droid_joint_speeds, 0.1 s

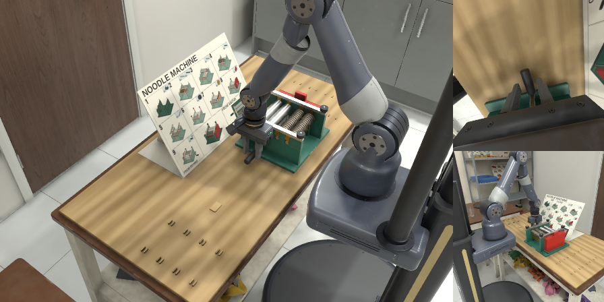R joints 3 43 110 0 27 -87, 408 -15 810, -1 0 -100, 99 -11 -1, 35. Torso joints 505. Base. Camera -15 927 1791, 35 -64 -69, -87 -49 1

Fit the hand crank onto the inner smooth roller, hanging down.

[-0.02, -0.45, 0.09, 0.00, 0.36, 0.02, 0.45, 0.000, 0.000, 0.000, 0.00]
